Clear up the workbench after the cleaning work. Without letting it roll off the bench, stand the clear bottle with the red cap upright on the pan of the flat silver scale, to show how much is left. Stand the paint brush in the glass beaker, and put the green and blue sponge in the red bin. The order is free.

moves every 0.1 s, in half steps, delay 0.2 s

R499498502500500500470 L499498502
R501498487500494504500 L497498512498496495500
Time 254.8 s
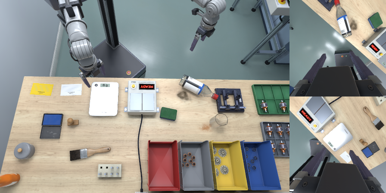C570 R446707347500600500429500429080e438645370 L572707400500600500429500429080e556645419

R503498467499484513500 L494498530496492488500
R505494435499468523500 L495496550493486480500
R509490409501456535500 L498492564490480470500
R512482389503452542500 L505486567486476464500
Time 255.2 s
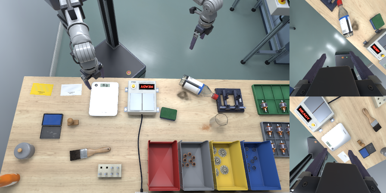C570 R446707340492600499438494422062e443645364 L571707405507600498433503426080e550645426

R513474382504452545500 L513480559484476464500
R513468382505454545500 L523474546482476465500
R514462385508456544500 L529470531481480467500
R514458385511460543500 L534466518481482467500
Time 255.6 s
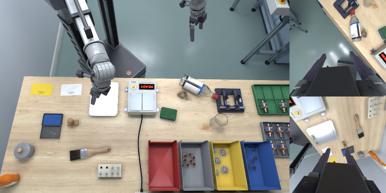C570 R449702314461592494474483405050e461645343 L574703417535593490450509414080e537645441

R514452385511464543500 L537462509480484468500
R514446385513468544500 L541458499479486468500
R513442387513472544500 L543454494478488470500
R512444399514476540500 L539454488479492472500
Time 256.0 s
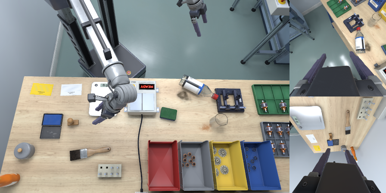C570 R452694294440579489500487401050e478645323 L581697419553583484460507408080e531645448

R508450417513482533500 L534460486481494477500
R506460438509488525500 L524468488485496483500
R503468454506492517500 L516476491490496487500
R502478475504494512500 L510484496494498493500
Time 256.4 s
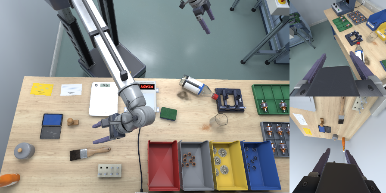C570 R454685276425564487515498401050e489645307 L588690416566571477466501406080e530645450

L505490498497500497500
hold
hold
hold
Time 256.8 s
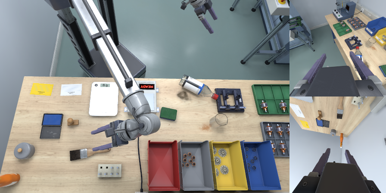C570 R454683273422560486518500402050e491645304 L589688415569569476466500406080e530645450

hold
hold
L499498504
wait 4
R499502502 L499500502
R499508504e498512499 L499508502e500512500
R497518501e500520500 L499518502e500520500
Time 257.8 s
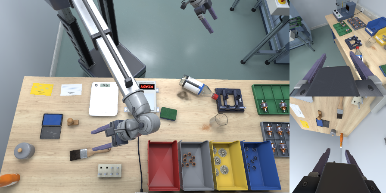C570 R454683273422560486518500402050e491645304 L589688415569569476466500406080e530645450

R499526502e500530500 L499526502e500530500
R499534502e501538498 L501534503e500538500
R499540502e500542500 L501540503e500542500
R499548502e498546499 L499548502e503546499
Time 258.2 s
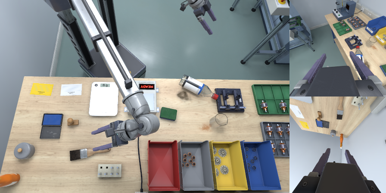C570 R454687273422561486518500402050e491650304 L589692415569569476466500406080e530650450

R499556502e496548499 L499556502e503548497
R499556502e496548499 L499556502e505548498
R499554502e498548499 L499554502499500497500e503548499
R499552502e498548499 L499552502e501548498
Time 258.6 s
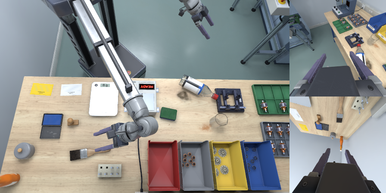C570 R454699273422562486518500402050e491660304 L589703415568570476466500406080e531660450

R499554502e498548499 L499554502e503548499
R499552502e500548500 L499554502e503548499
R501552503e500548500 L499552502e501548498
R501550503e500548500 L499552502e500548500
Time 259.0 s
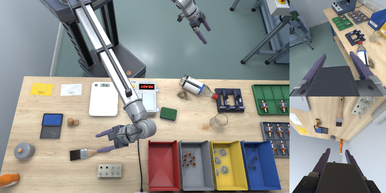C570 R454709273423562486518500402050e491670304 L589714415568570476466500406080e531670450

R501550503e500548500 L499552502e501548498
R499552502e498548499 L499552502e501548498
R499552502e498548499 L499554502e503548499
R499552502e498548499 L499554502e503548499
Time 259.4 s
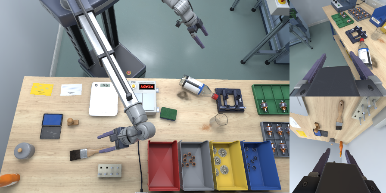C570 R454717273423562486518500402050e491680304 L589722415568570476466500406080e530680450

R499552502e498548499 L501554503e503548499
R499552502e498548499 L501554503e503548499
R499552502e498548499 L499554502e501548498
R499552502e498548499 L499552502e501548498
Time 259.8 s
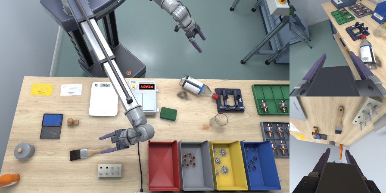C570 R454728273423562486518500402050e491690304 L589732415567570476466500406080e531690450

R499552502e498548499 L499552502e501548498
R499552502e501548498 L500552500e501548498
R500550500e501548498 L500552500e501548498
R500550500e501548498 L499552502e501548498
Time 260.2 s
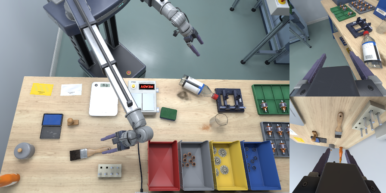C570 R454738273423562486518500402050e490700304 L589742415568570476466500406080e531700450

R501552503e500548500 L499552502e500548500
R501552503e500548500 L499552502e501548498
R499552502e500548500 L499554502e503548499
R499552502e498548499 L499554502e501548498
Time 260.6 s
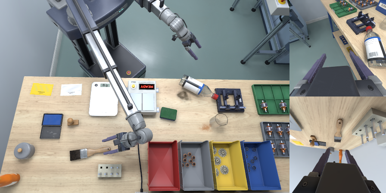C570 R454749273423562486518500402050e491710304 L589753415568570476466500406080e531710450

R499552502e498548499 L499554502e501548498
R499552502e500548500 L499552502e501548498
R499548502e501548498 L499548502e500548500
R499542502e504548500 L500544500e497548501
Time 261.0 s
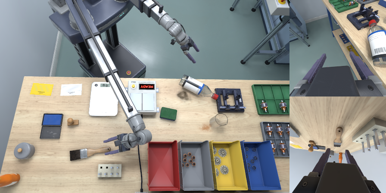C570 R454759273423562486518500402050e491720304 L589763415568570476466500406080e531720450

R500532500e504542500 L500534500e496542500
R500522500e503530499 L499524502e497530501
R499512502e501516498 L499514502e500516500
hold
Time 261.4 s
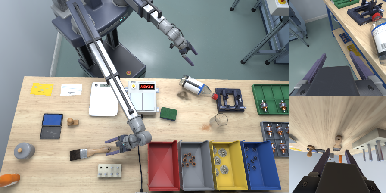C570 R454766273422560486518500402050e491728304 L589771415569568476466500406080e530728450

hold
hold
R486502498499500497500
R472506495500500496500
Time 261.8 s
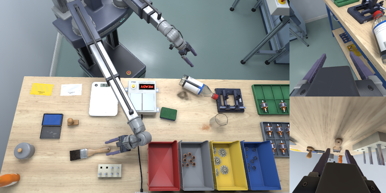C570 R454767273421560486518500402050e491729304 L589772415569568475466500406080e530729450

R464518494503500488500
R467530495503500482500
R475534497503500477500
R483532500503500477500
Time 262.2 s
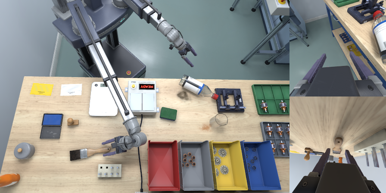C570 R447771271427568487518500402050e483729302 L589772415569568475466500406080e530729450

R491524501503498482500
R497516501503500488500
hold
hold
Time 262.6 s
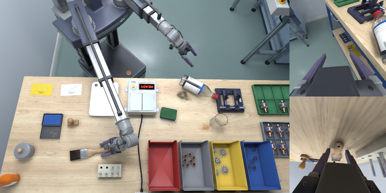C570 R446776271435575488518500402050e476729302 L589772415569568475466500406080e530729450

hold
R499498502500500500460
R499498502500500500460
R499498502500500500460
R499498502500500500460
R500498500500500500463
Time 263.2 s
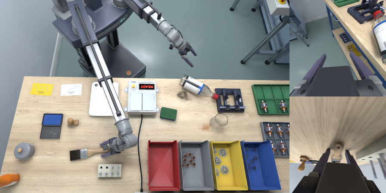C570 R446777271436576489518500402037e476729301 L589772415569568475466500406080e530729450

hold
hold
hold
hold
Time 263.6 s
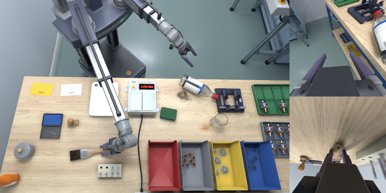C570 R446777271436576489518500402029e476729301 L589772415569568475466500406080e530729450

hold
R499496502 L499496502
R499490502e500492504 L499490502e500492500
R499480502e500482504 L499482502e500482500
R499468502e501472503 L502470501e501472498
R499460502e501464503 L501462503e501464498
R501450503e503458503 L499452502e500458500
R501442503e505452504 L499444502e497452501
